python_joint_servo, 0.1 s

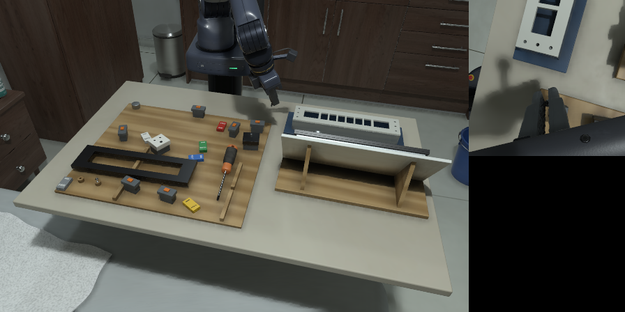R joints -21 49 68 22 70 -103, 516 258 119, -22 30 -93, 90 43 -8, 8. Torso joints 492. Base. Camera 1493 271 715, -76 -10 -64, -14 99 0
arm.servo_j([-0.361, 0.856, 1.195, 0.390, 1.228, -1.794])
arm.gripper.move(0.008)
torso.move(0.492)
base.move(0.000, 0.000, 0.000)

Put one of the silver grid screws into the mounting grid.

arm.servo_j([-0.439, 0.880, 1.197, 0.471, 1.236, -1.958])
arm.gripper.move(0.000)
